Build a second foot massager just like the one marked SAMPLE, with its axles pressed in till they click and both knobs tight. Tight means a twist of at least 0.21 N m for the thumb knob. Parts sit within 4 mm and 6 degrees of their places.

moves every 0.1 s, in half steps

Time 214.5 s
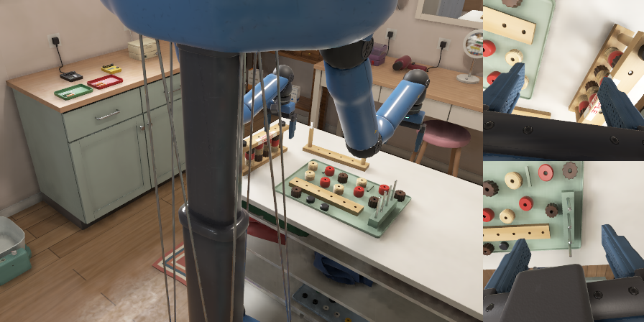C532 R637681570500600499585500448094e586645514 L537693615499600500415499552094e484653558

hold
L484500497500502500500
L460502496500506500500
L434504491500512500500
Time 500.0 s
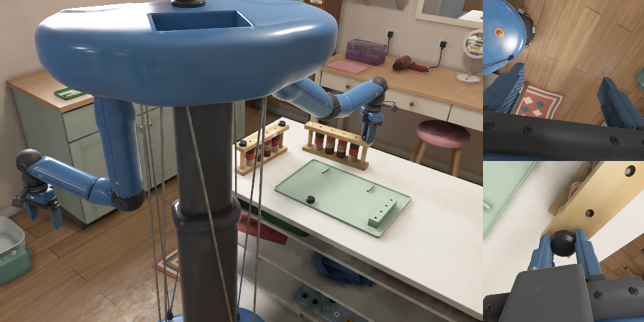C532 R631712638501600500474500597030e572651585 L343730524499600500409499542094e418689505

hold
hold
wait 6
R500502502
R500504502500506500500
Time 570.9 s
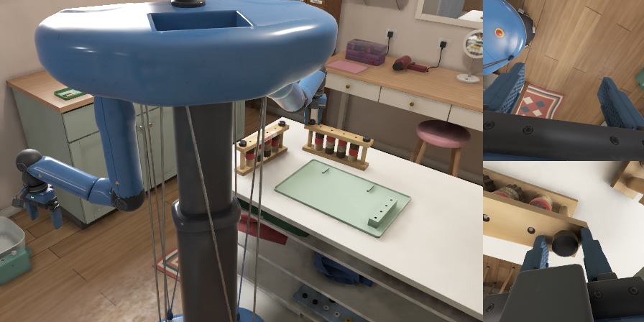C532 R579712675501600501401500511044e547652601 L343730524499600500409499542094e418689505

R498498500500478500500
R500498500500456500500
R498498500500430500500
R500498500500412500500
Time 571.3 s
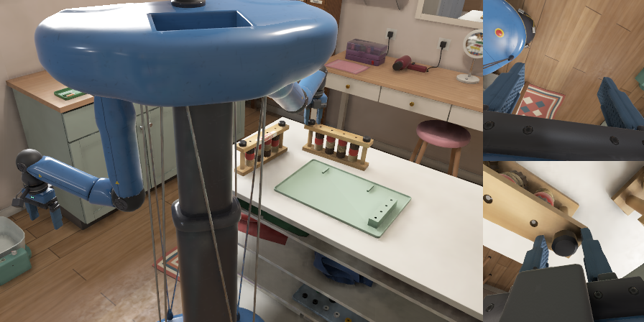C532 R579711675500600501403500478044e547652601 L343730524499600500409499542094e418689505

R500500500500404500500
R500500500500402500500
R498500500500402500500
R498500500500402500500
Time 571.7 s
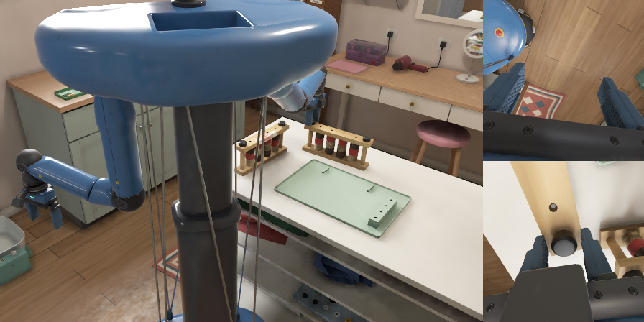C532 R578711675499600501443500418044e547652601 L343730524499600500409499542094e418689505

R500500500500400500500
R500498500500400500500
R500498500500402500500
R500500500500402500500
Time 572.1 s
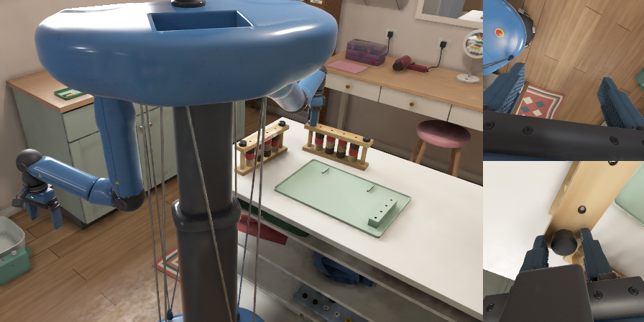C532 R578711674499600500516500401044e547652601 L343730524499600500409499542094e418689505

R500500498500402500500
R500498498500402500500
R500498498500402500500
R500498500500402500500
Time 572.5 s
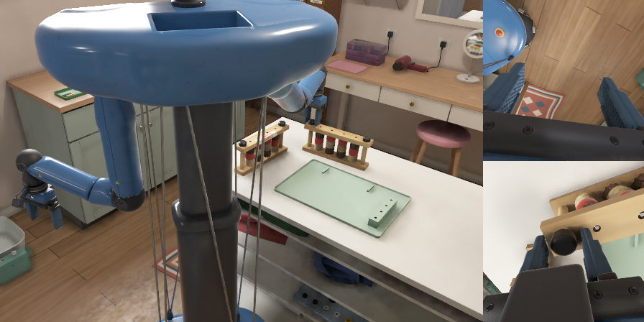C532 R578711674499600500579500439044e547653601 L343730524499600500409499542094e418689505

R500500500500400500500
R500498502500400500500
R500500502500402500500
R500500500500402498500
